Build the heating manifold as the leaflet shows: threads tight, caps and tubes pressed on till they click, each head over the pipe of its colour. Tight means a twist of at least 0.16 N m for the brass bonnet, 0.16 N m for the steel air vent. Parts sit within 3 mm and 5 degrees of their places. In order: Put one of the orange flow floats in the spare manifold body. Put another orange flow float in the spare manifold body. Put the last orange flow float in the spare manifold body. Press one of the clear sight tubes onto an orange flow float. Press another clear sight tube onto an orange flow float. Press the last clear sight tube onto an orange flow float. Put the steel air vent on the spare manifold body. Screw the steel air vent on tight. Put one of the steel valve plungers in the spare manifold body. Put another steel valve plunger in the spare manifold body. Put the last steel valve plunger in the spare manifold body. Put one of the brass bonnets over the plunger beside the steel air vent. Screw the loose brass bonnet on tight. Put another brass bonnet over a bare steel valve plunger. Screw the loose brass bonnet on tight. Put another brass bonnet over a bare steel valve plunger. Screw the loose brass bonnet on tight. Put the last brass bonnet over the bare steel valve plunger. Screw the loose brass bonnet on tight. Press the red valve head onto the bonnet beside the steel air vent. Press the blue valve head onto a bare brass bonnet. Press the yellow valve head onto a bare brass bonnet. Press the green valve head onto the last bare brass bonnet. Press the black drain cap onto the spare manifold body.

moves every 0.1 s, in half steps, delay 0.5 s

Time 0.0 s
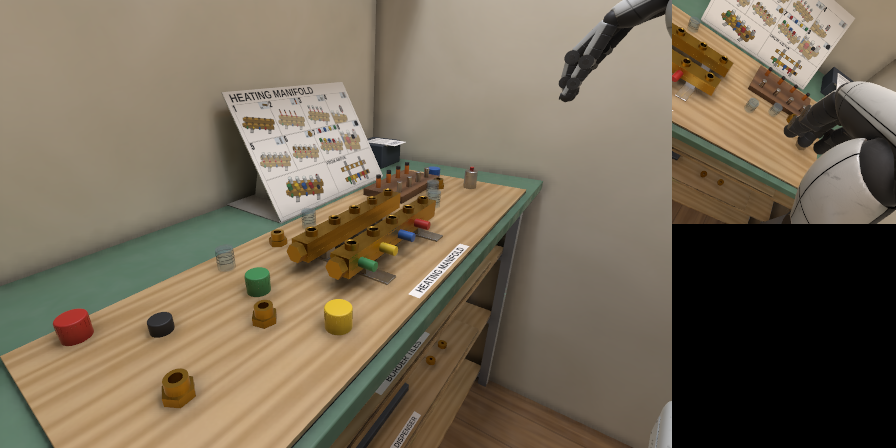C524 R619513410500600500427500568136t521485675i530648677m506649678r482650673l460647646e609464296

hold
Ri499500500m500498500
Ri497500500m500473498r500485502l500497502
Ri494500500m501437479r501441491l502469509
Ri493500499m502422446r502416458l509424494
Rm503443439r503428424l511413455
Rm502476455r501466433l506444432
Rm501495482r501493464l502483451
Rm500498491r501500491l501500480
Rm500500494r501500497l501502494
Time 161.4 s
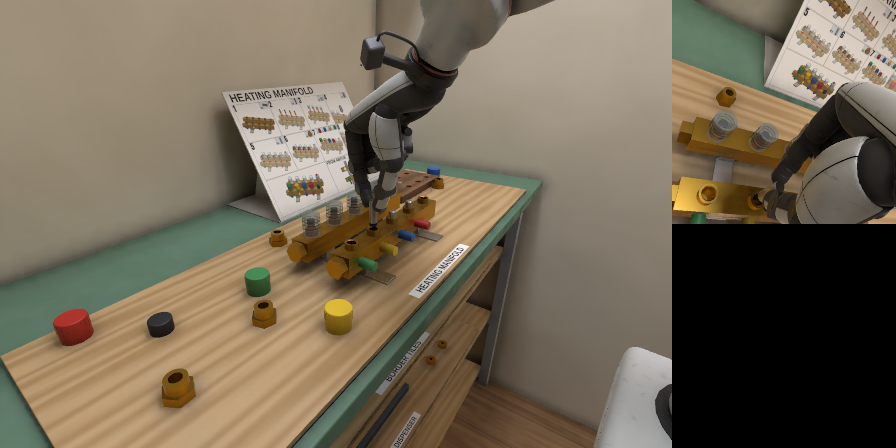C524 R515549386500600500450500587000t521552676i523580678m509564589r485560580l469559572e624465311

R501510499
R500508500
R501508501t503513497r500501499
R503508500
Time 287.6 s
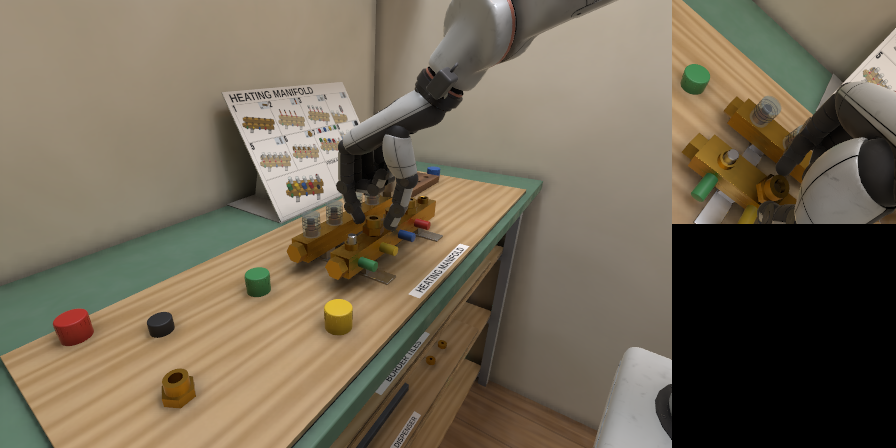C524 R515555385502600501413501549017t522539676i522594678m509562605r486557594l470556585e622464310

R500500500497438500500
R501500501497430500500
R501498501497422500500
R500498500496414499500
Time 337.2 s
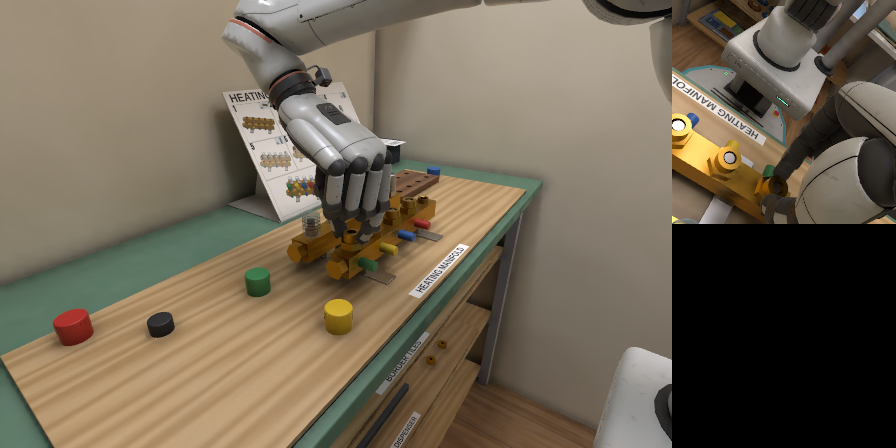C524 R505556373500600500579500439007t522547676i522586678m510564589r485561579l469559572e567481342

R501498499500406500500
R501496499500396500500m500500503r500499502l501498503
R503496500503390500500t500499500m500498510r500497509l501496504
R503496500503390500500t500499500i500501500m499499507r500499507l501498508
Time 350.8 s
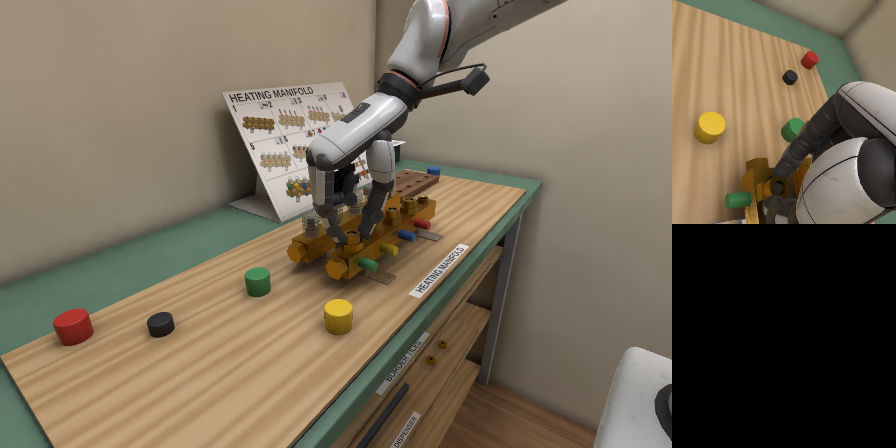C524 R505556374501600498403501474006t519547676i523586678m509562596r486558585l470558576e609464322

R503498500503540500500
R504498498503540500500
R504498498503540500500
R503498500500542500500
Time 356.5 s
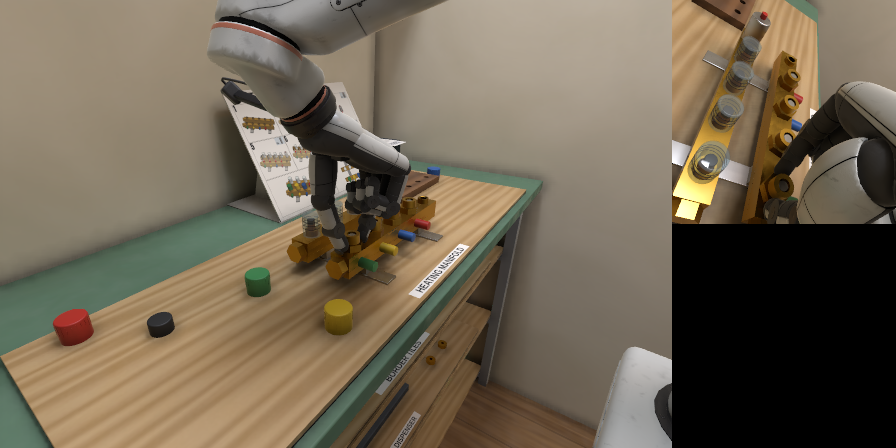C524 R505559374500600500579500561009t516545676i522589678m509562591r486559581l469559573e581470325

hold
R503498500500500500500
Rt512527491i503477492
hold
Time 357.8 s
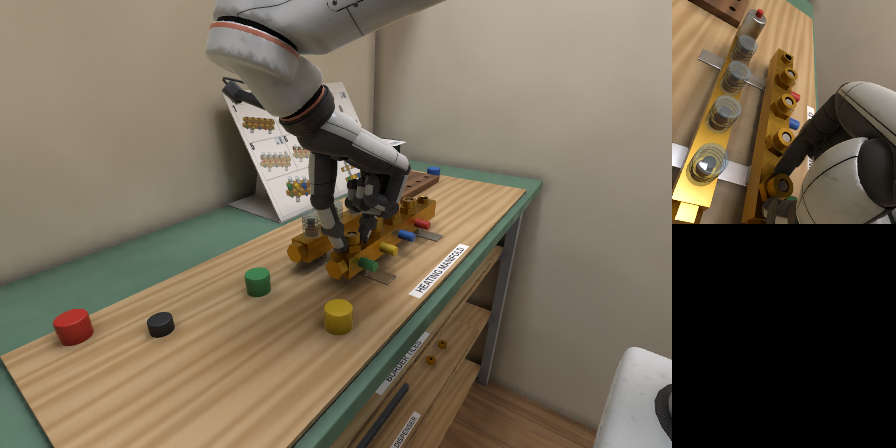C524 R506558374500600500580500560011t518544676i522590678m509564589r485561579l469559572e580471326

Rt500499500i500502500
Rt501498500i500502500
Rt501497500i500503500
Rt502494500i499505500m500500503r500500504l500499502
Rt502495500i499503500m500497510r500499506l501497508
Rt502497500m500498512r500498505l501498505
Rr500497508l501498508
R503492500m499501505r500499505l501499506
R504482498500502500500t501500500m499500503r500501504l501499506
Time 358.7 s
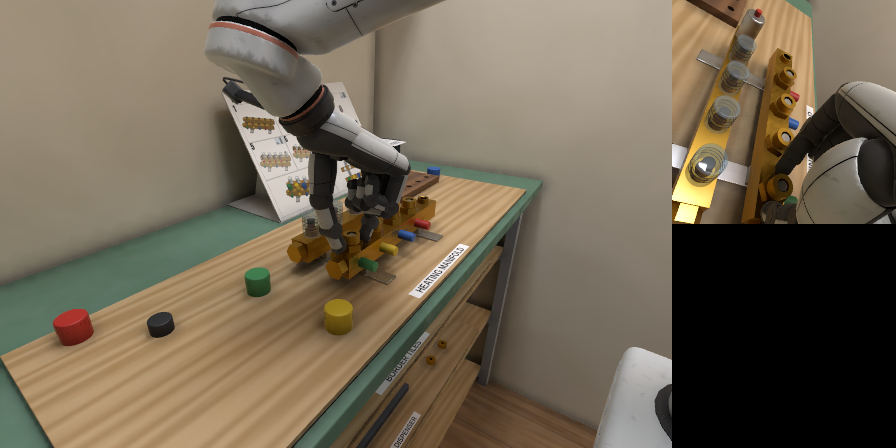C524 R506558374500600500581500559017t518540676i522593678m509564589r485561580l469559572e580471326

R503468497500504500500m499500503r500500503
R498458496t501499500i500501500m500500503
R475458489500490500500t500494500i500506500
R446464479500472500500r500499501
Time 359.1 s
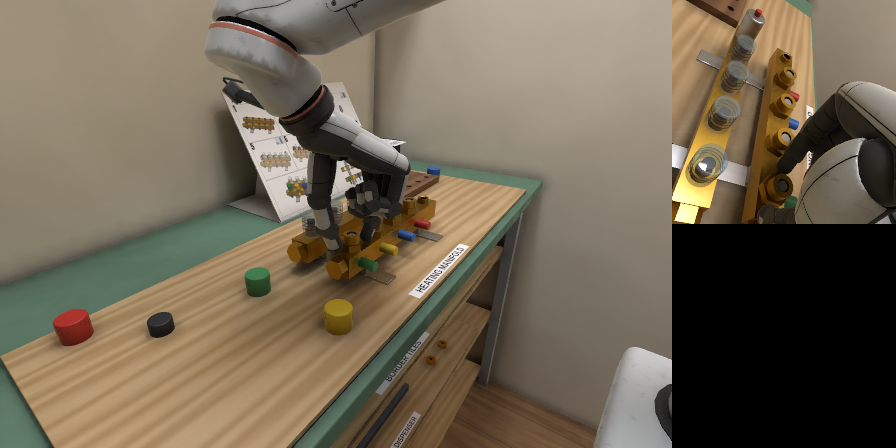C524 R506558374500600500581500559021t520537676i521596678m509562601r486558588l469556580e580471326

R422476471500462500500m500500501r500499501
R410490466500460500500m500500501r500499501
R406498467500458500500
R405502469499458501500
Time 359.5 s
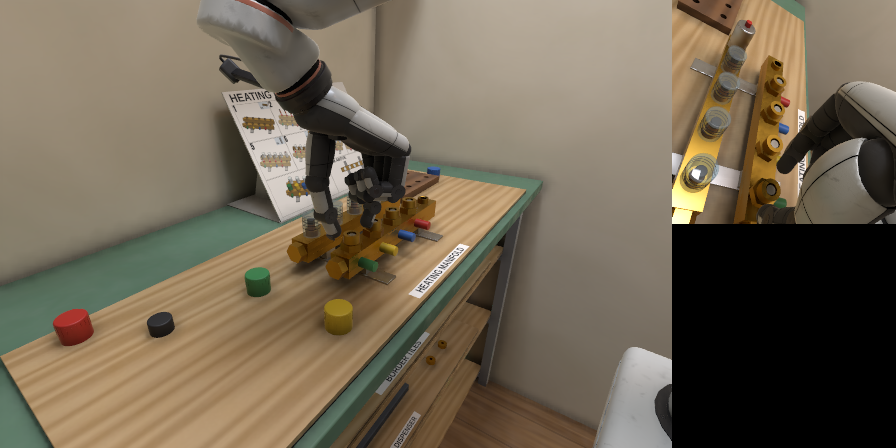C524 R505551373500600500581500559022t521536676i521598678m509561604r486558592l470556585e580470325

R406502470499458504500
R408500471499458504500
R409496470499458504500
R408496469500458506500
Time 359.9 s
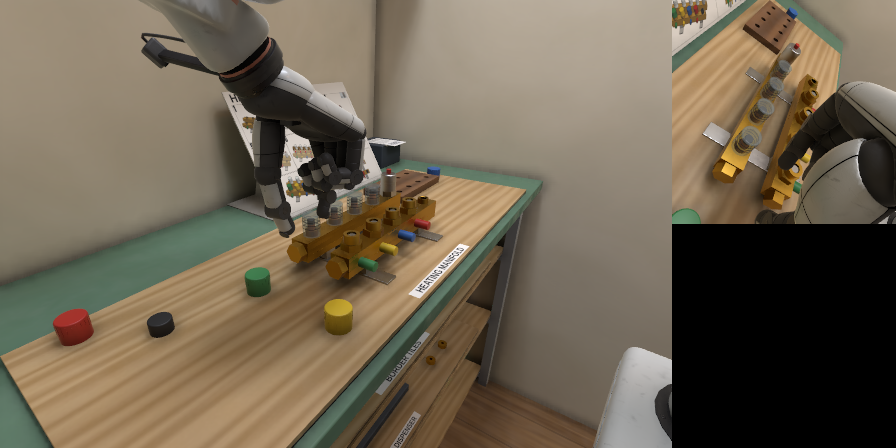C524 R487547366501600500562499579030t521531676i521602678m509562605r486557593l470556585e573473323

R409498467500458506500
R409500467499458504500
R406502467499458504500
R405504466499458504500
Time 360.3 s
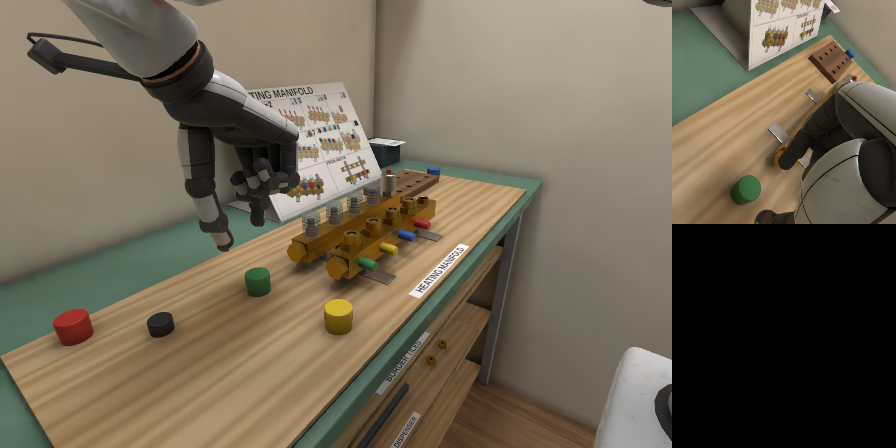C524 R466547360502600500534499594030t521531676i521603678m509562606r486557593l470556585e563479321

R408508469500458506500
R407516466500456506500
R420532469499462504500
R433548473499468504500
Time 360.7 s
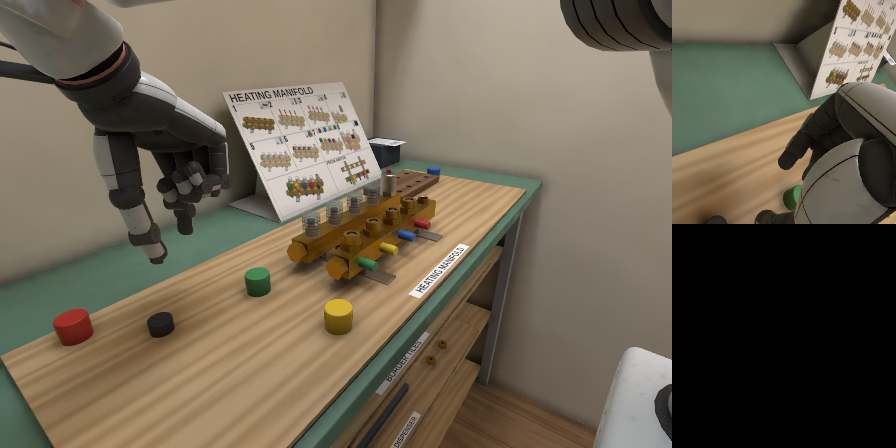C524 R446547353502600500504500600030t521531676i521603678m509562606r486557593l470556585e554486319

R455548484500478506500
R480538493
R496522499498498506500
hold
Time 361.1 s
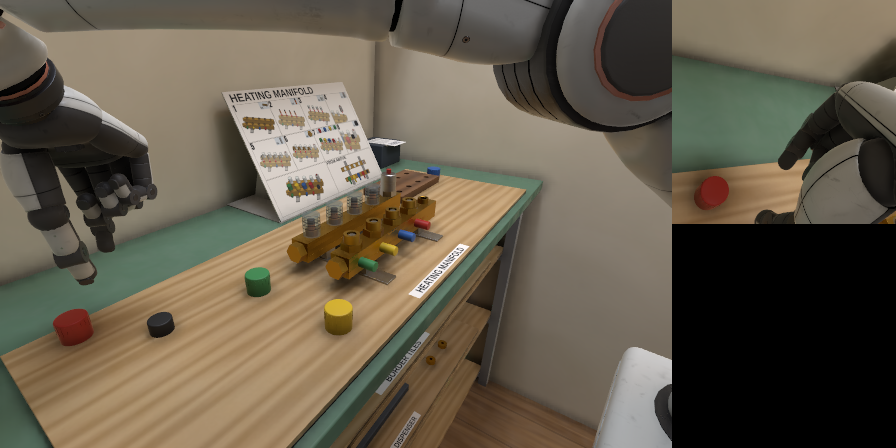C524 R426550346502600501473500596030t521531676i521603678m509562606r486557593l470556585e543498317

hold
hold
R503502500
R501518499
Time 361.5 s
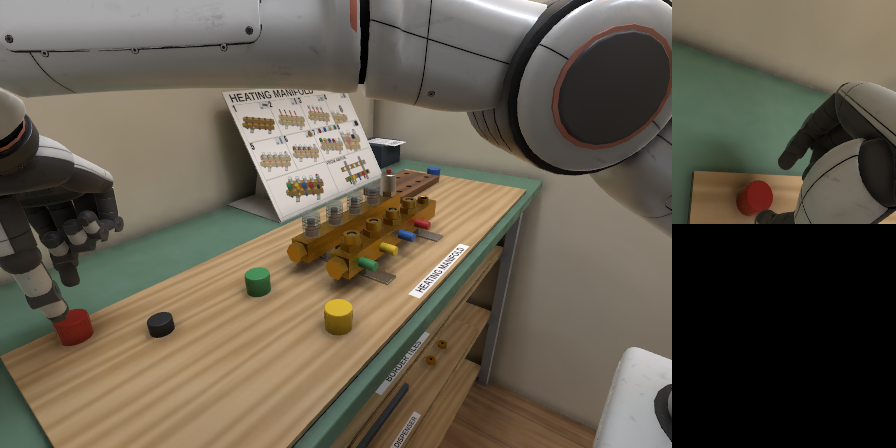C524 R418560343501600501461500592030t521531676i521603678m509562606r486557593l470556585e539504316

R503534497
R503542497
R503534500
R503522503
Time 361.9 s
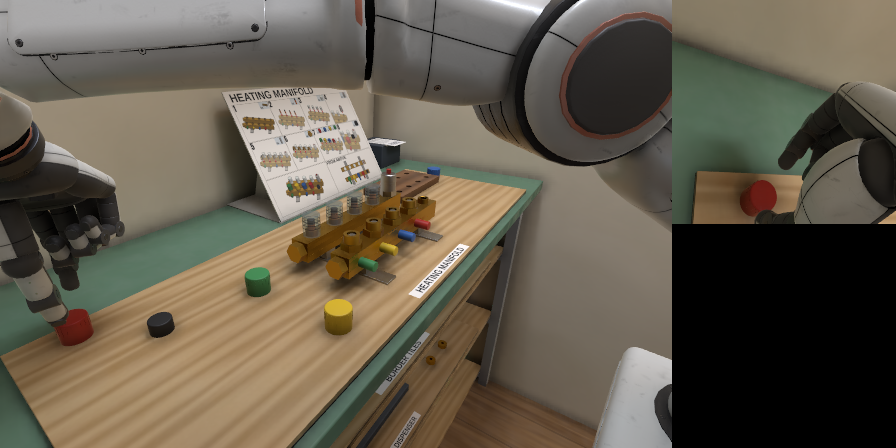C524 R418561343500600500461500592030t521531676i521603678m509562606r486557593l470556585e539503316

R503510503
hold
hold
hold
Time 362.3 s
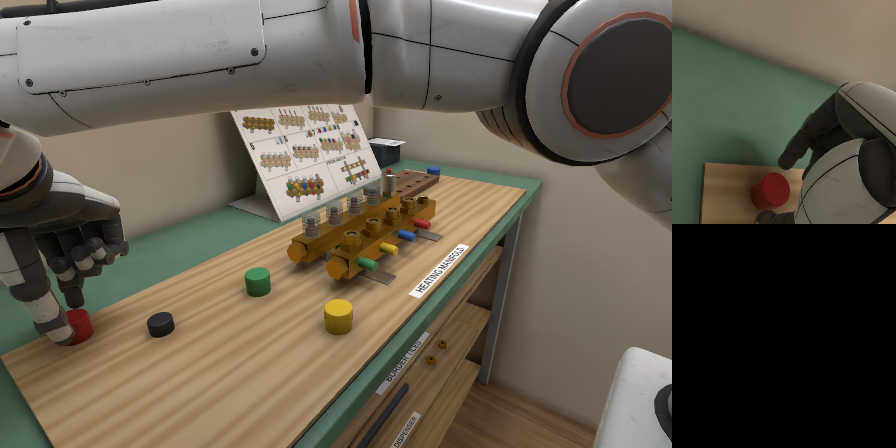C524 R418568342500600500461500592030t521531676i521603678m509562606r486557593l470556585e539503316

Rt501505500i500495500
Rt501511500i500489500
Rt500512500i500489500
Rt500510500i501488500
Rt500500499i500498500
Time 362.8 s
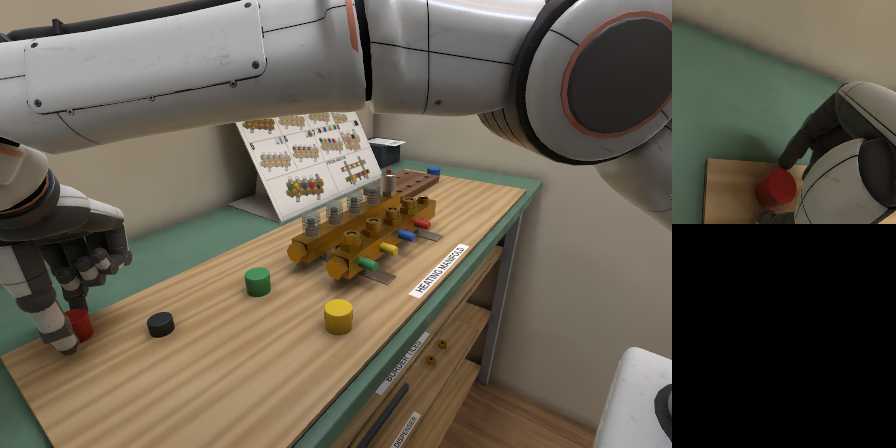C524 R418571342500600500461500592030t521531676i521603678m509562606r486557593l470556585e540503316

Rt501508497i501490497m500500497r500500498l500500498
Rt501517495i502482494m500499495r500500496l501500496
Rt502522494i503479493r500500496
R504486501i503481494m500500495r500500496l501501496
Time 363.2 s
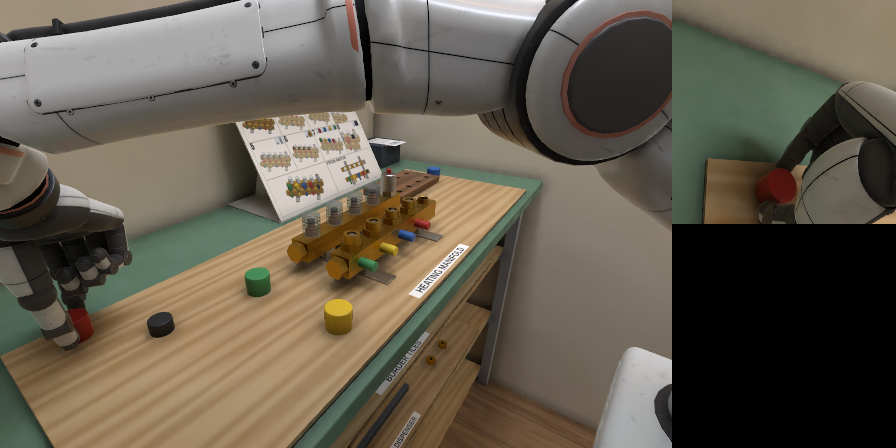C524 R418571342500600500461500592016t522540677i522594678m509562606r486557593l470556585e539503316

R506466502t502523493i503479493m500500495r500500496l501501496
R512436505r500501496
R522410509t502523494m500500496r500501496l500501497
R539402519m500500496r500501496l500501497
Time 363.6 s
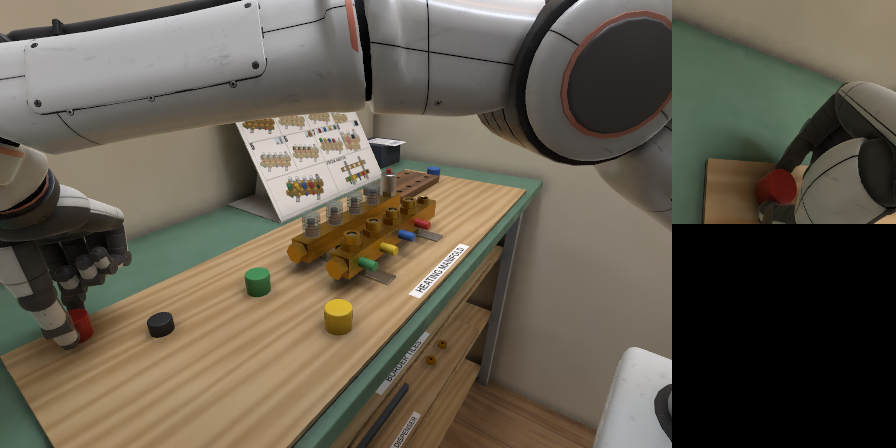C524 R418571342500600500461500592015t521540676i522591678m509561602r486557591l470556582e539503316

R558414531
R575432540m500500496r500501496l500501497
R588452546501498499500
R598474552m500501497r499502498l500501498
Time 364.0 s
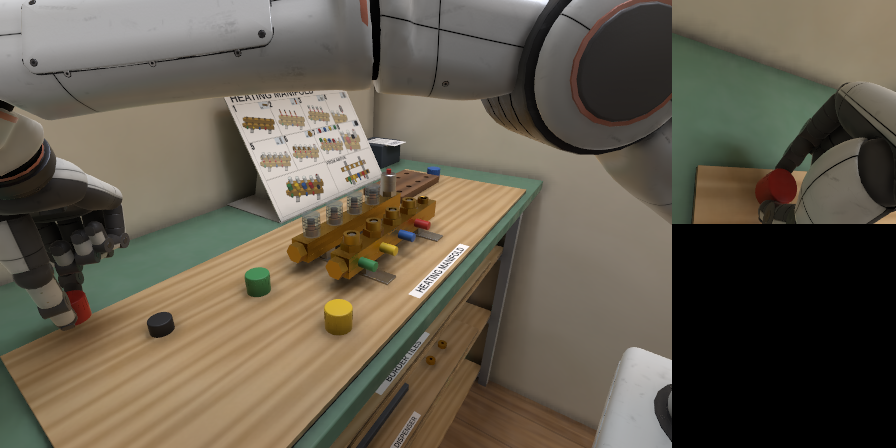C524 R419562343500600500461500592014t522541676i521591678m509561597r486557586l470557578e541501316

R599490554
R595498555499500499500m500502498r499502499l500501499
R595498558
R597498557501498499500
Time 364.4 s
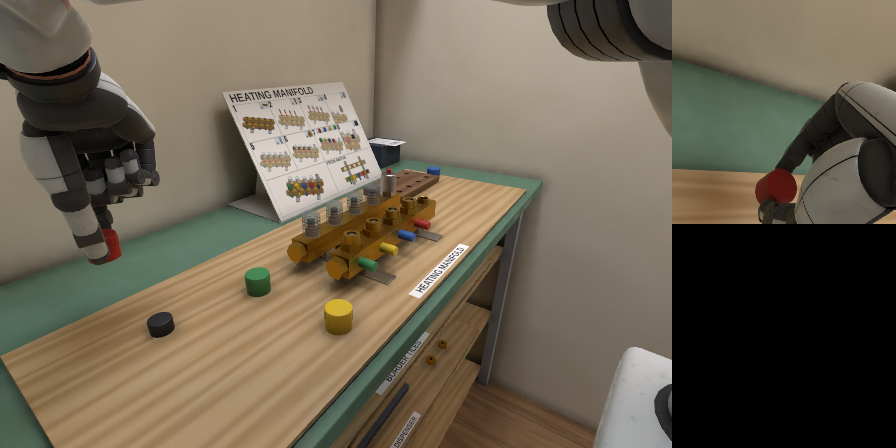C524 R432545350499600500461500592014t522541676i521591678m509561592r486558581l469558574e552488319

R598500558
R598502558
R597502560500500497500
R597498560
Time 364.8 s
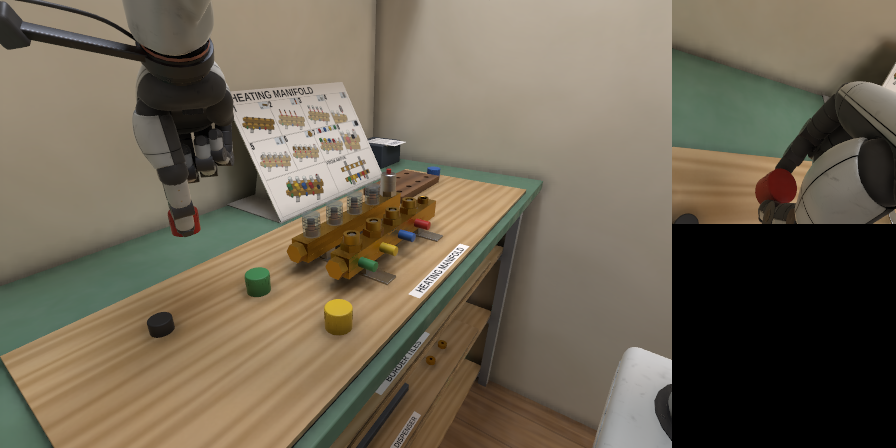C524 R453543362499600500459500591015t522541676i521591678m510563589r485560580l469559573e572474322

R597496557
R601494555501500499500
R599494554501498499500
R601494555
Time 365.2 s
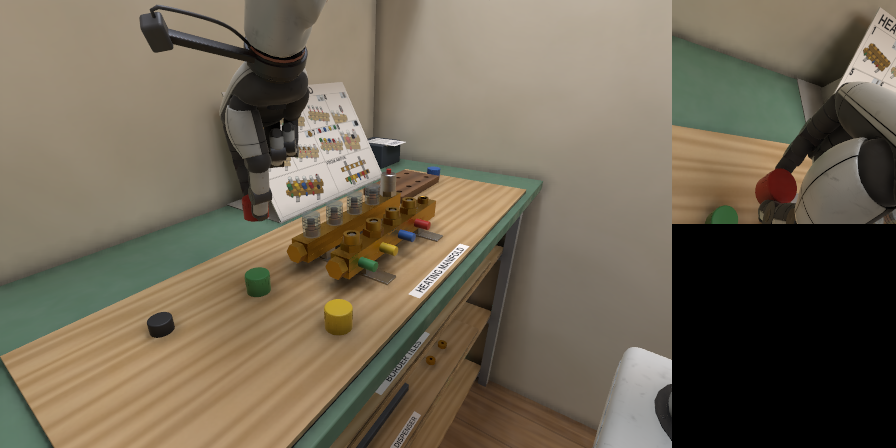C524 R474544375499600500458500591015t522541676i521591678m510564589r485560580l469560572e591467323

R600496557
R595500555
R594504554501500499500
R591510551
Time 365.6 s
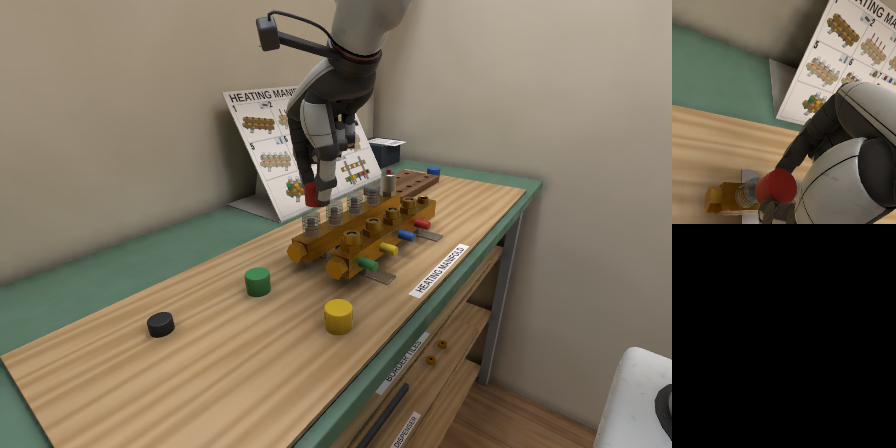C524 R495544387499600500457500591015t522541676i521591678m510564589r485560580l469560572e606464320

R583514548501500499500
R566520537
R540524522501500499500
R516518509
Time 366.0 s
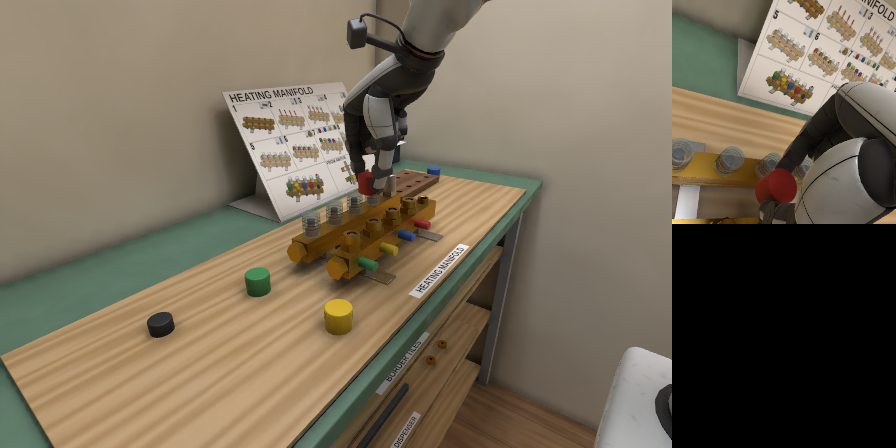C524 R516544400499600500457500590015t522541676i521591678m510564589r485560580l469560572e618464314

R506508502
hold
hold
hold
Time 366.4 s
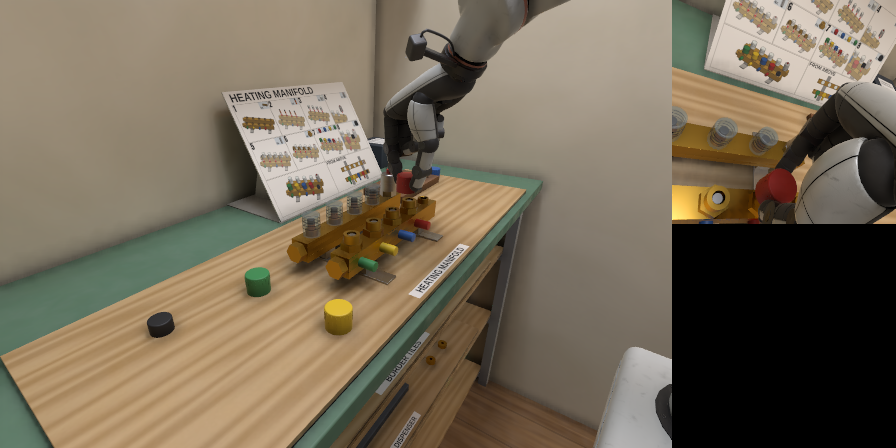C524 R532547409499600500456500590015t522541676i521591678m510564589r485560580l469560572e622465308

hold
R500500500
hold
R500500500
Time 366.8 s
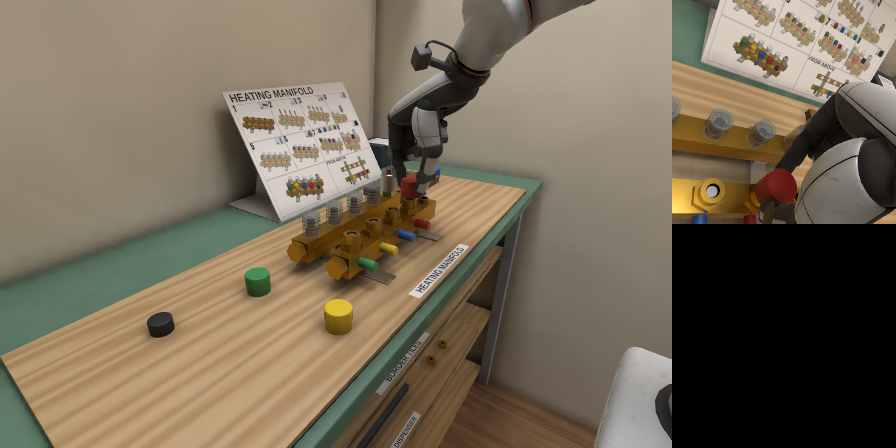C524 R534549409500600500456500590015t522541676i521591678m510564589r485560580l469560572e622465308

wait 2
R500500500
R500504500
R499506499
R500506500
R501508499
R503510500
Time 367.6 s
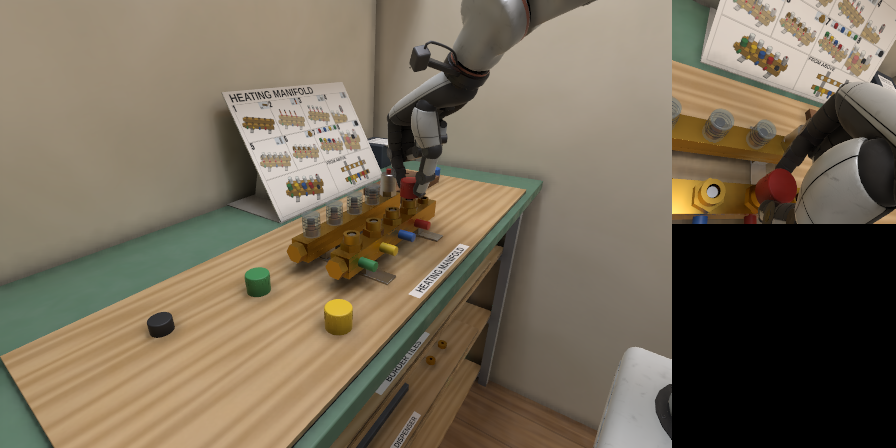C524 R533549409500600500456500590015t522541676i521591678m510564589r485560580l469560572e622465308

R503508500
R501508501
R500508500
R500508500
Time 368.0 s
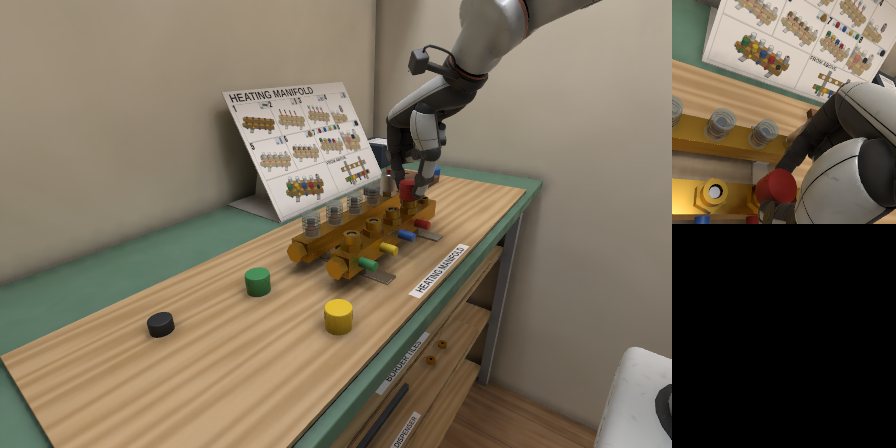C524 R533551409500600500456500590015t522541676i521591678m510564589r485560580l469560572e622464309

R500508500
R500510500
R501510499
R501512499
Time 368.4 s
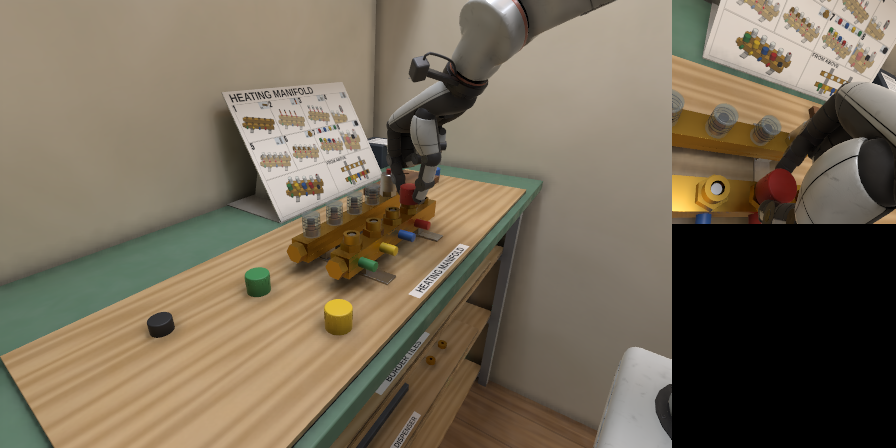C524 R533553409500600500456500590015t522541676i521591678m510564589r485560580l469560572e621464309

R500512500
hold
hold
R500506500499498499500t501511497i502489497
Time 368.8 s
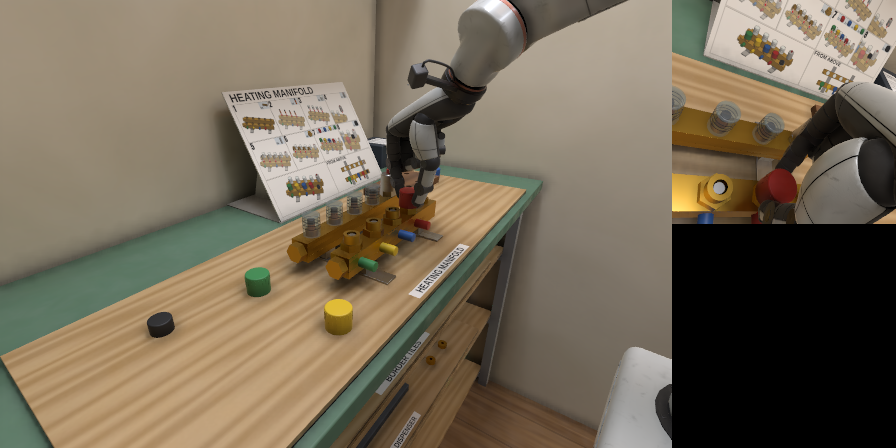C524 R533554409500600500456500590015t521541676i521591678m510564589r485560580l469560572e621464309

R501500499t500499500i500499500
R500498500i500501500
R500496500t500498500i500501500
R501492499t500498500i500502500
R501486499t500498500i500502500
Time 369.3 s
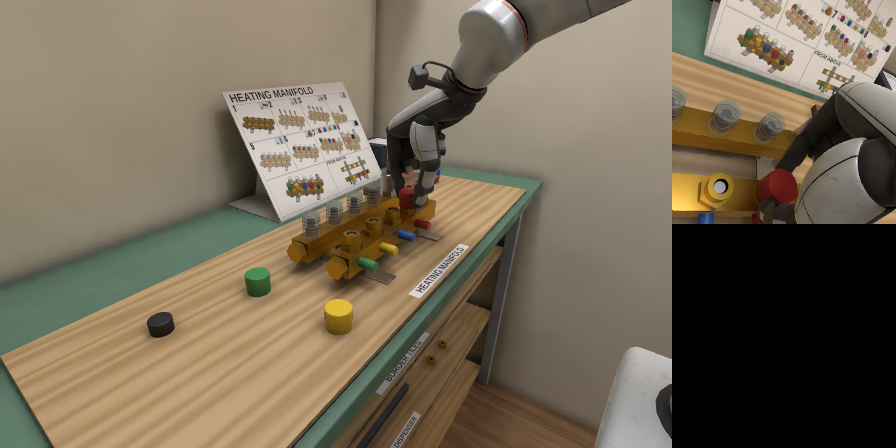C524 R533555409500600501456499590015t521541676i521591677m510564589r485560580l469560572e621464309

R501474501t500495500i500506500m500499506r500500504l501497503
R502462507500498500500t500498500i500503500m500499508r500499505l501497504
R510450533500496500500t500494500i500507500m500498510l501496505
R522448562500494500500m499500504r501496506l501499507
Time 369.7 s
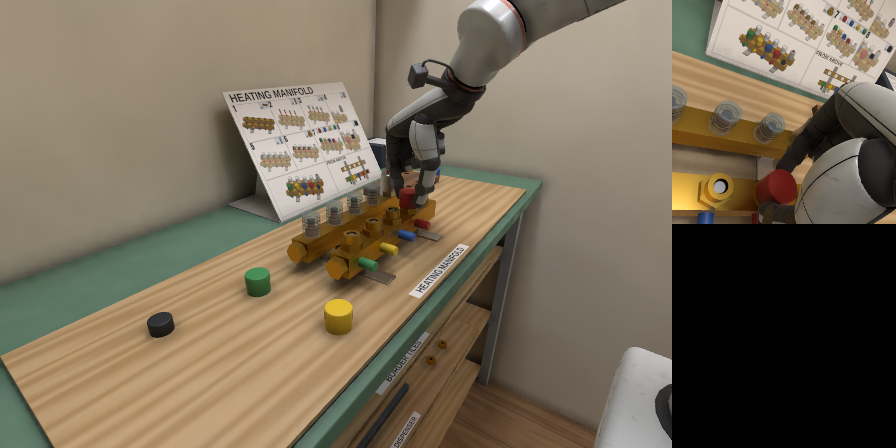C524 R533554409500600500456500590019t521538676i521593678m510564589r485560580l469560572e621464309

R532466585500494500500m499500503r500497506
R537488594500492500500m500500503r500499503l501500505
R540502597500492500500m500500503r500500503
R540502597501492501500m500500503r500500503l500500502
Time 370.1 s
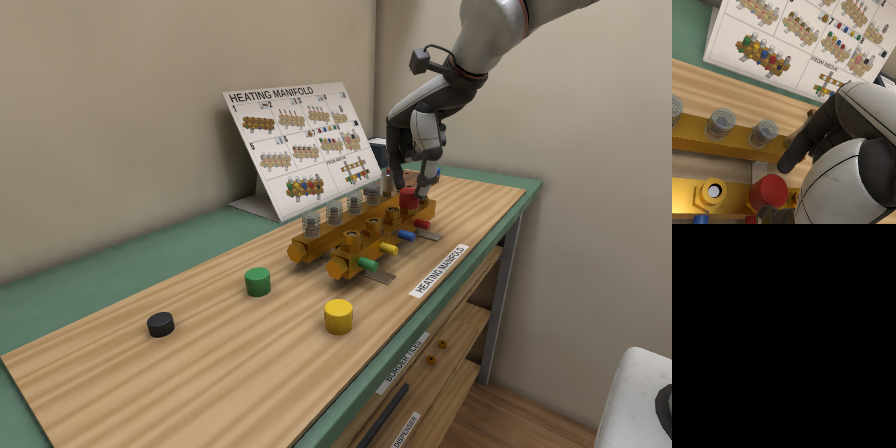C524 R533549410500600500455500589024t521535676i521598678m510563594r486560583l469557575e621464308

R538502596501494501500m500500503l500500502
R540500597503494500500m500500503r500500503
R538498598503492500500m500500503
R537498597503492500500
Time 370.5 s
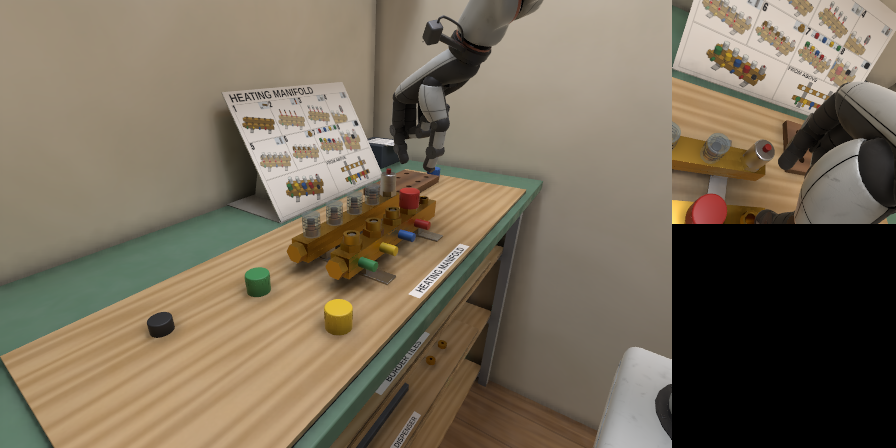C524 R539542426500600499450501587030t521531676i521603678m509562599r486557589l470556582e615464315

R535498599503494500500
R535498599501494501500
R538500598501492501500
R540504597503492500500
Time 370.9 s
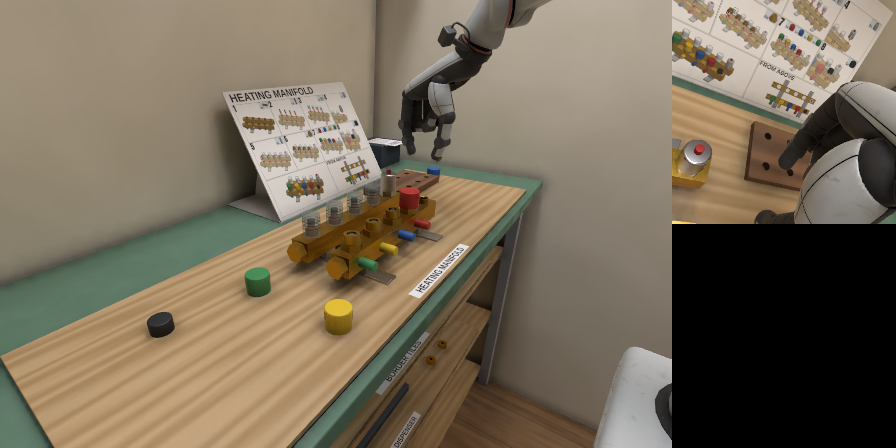C524 R547542448500600499445501584030t521530676i521603678m509562603r486557593l469555584e608464329

R538508593503494500500
R536514591503494500500
R533526589503492503500
R533540583503494503500
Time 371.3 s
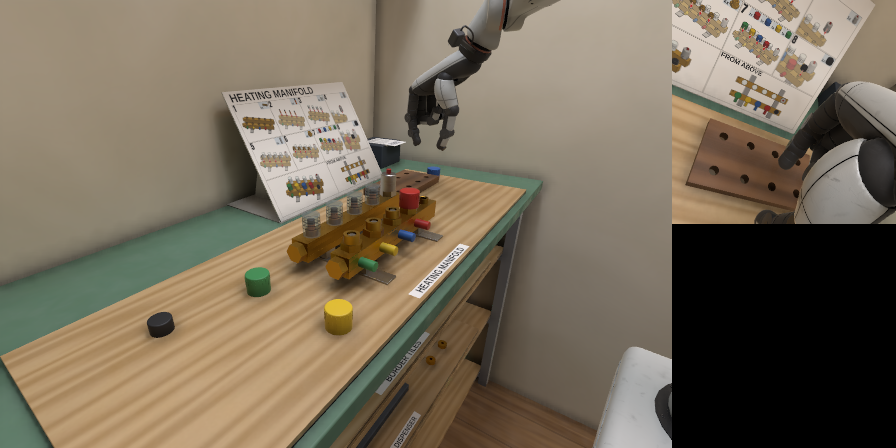C524 R555542469500600499440501580030t521530676i521603678m509562605r486557594l469555584e605469347

R528556562503496500500
R518566540503496500500
R508554518
R502534504
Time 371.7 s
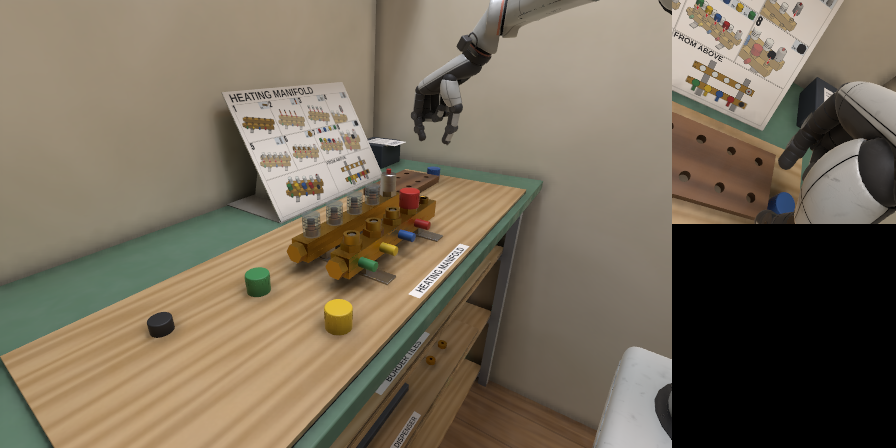C524 R563544491501600499435502576030t521530676i521603678m509562605r486557594l469555584e605480368

R499514499
hold
hold
hold
